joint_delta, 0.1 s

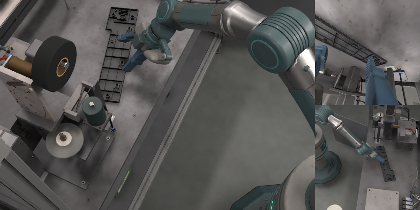R joints 22 47 81 51 46 -98, 741 -142 858, 46 41 -79, -66 75 1, 90. Torso joints 83. Camera 329 428 1968, 22 -39 -89, -90 -43 -3

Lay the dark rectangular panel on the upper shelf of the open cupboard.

R498533452560522428500
